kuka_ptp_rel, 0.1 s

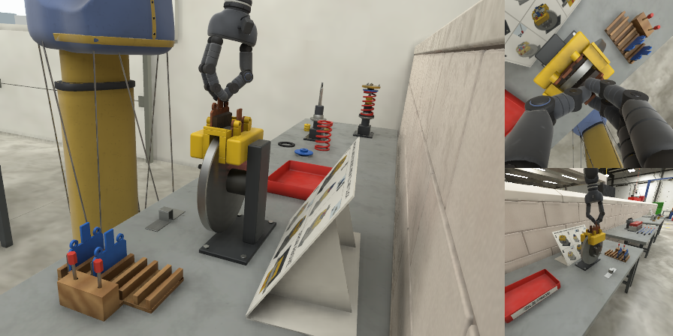R joints 110 30 -126 98 -72 11 -84, 787 -249 359, -4 -17 -99, -52 -84 16, 0, tips 0 -8 175, 15 3 176, -15 8 178. Torso joints 887. Base. Camera 1347 -891 463, -56 77 -31, 80 60 6

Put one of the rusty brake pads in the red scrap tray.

PTP_REL {A1 1.20, A2 0.05, A3 0.50, A4 0.21, A5 -0.98, A6 1.07, A7 -0.14}
